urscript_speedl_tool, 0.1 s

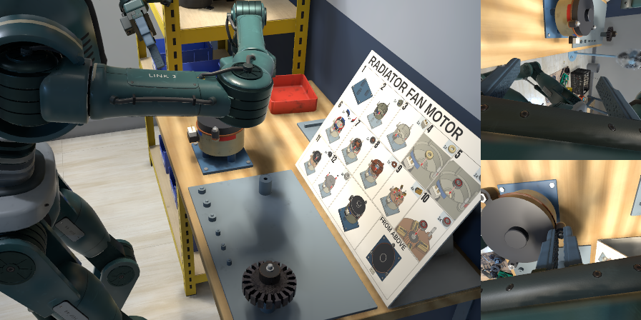R 20 590 1044, 0 100 1, 91 -1 42, 9. L -202 532 1204, 40 59 -70, -5 -75 -66, 110. Base. Camera 711, 0 57 82, 100 -1 0

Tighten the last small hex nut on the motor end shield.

speedl(in_tool([0.000, 0.000, 0.000, 0.00, 0.00, 0.00]), a=5) # right
rq_move(239) # right
speedl(in_tool([0.000, 0.000, 0.000, 0.00, 0.00, 0.00]), a=5) # left
rq_move(0) # left
set_base([0.000, 0.000, 0.00])
